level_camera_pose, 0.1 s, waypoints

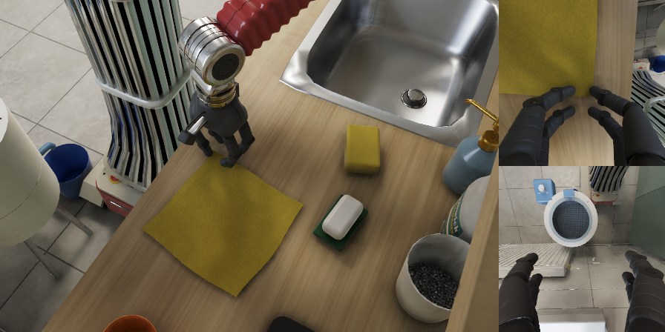R -795 500 622, 0 100 0, 88 0 -47, 126, tips 18 -74 147, 18 74 147, -18 74 147, -18 -74 147. L -60 684 477, 0 100 0, -81 0 59, 20, tips 18 18 147, 18 -18 147, -18 -18 147, -18 18 147. Camera 706, -1 84 54, 100 2 0
R301625406500600500588500453126t500500500i500500500m500500500r500500500 L485671369500600500419500559020t500500500i500500500m500500500r500500500

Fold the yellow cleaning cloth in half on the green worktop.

L485671369500600500419500558020
